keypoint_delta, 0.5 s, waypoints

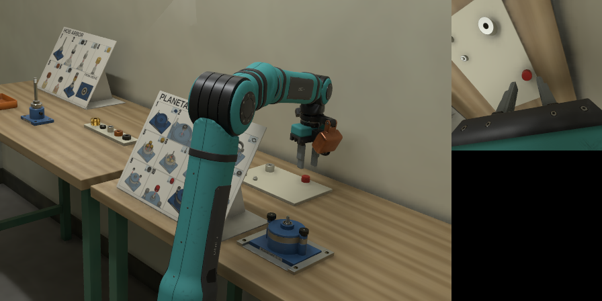R 273 627 1703, 0 100 0, 86 0 51, 40. Base. Camera 696, 2 33 94, 100 -5 0

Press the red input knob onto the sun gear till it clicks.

R500510503500500499499500500 B500500500
